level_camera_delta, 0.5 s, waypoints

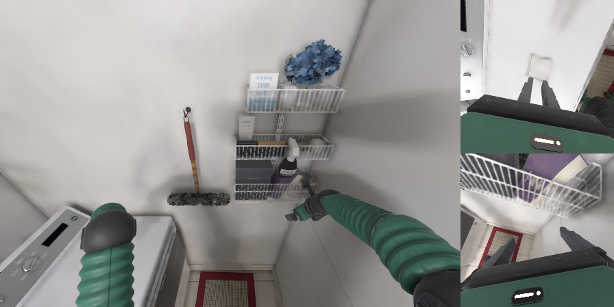R 304 580 429, 6 85 52, 87 -29 39, 110. L -545 761 336, -35 94 0, 94 35 1, 22. Base. Head 0 33. Camera 1865, 0 55 84, 100 0 0

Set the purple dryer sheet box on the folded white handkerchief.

R495451552555517500500 L500500500500500500500 B500500500
